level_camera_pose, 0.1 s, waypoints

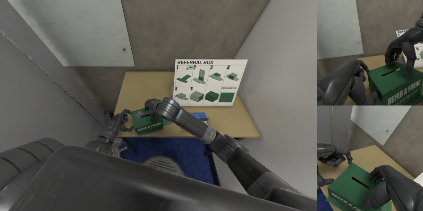R -51 514 296, -17 99 -2, -36 -4 93, 57, tips 15 10 124, 21 83 125, 4 83 125, -13 84 122, -28 86 109. L -151 532 265, 51 74 45, 19 41 -89, 41, tips 14 -9 117, 15 -86 118, 6 -43 74, -10 -40 66, -21 -39 59. Base. Head 14 55. Camera 1421, 0 82 57, 100 0 0
R487628324483599498464496593057t500500500i500500500m500500500r500500500l500500500 L462633316551574545519541411041t500500500i500500500m500500500r500500500l500500500 B500500500 E500500

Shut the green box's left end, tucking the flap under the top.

R488631323483599498464496593058t499500500i500500499m500501501 L461632317551574545520540411041t504500500 E499497
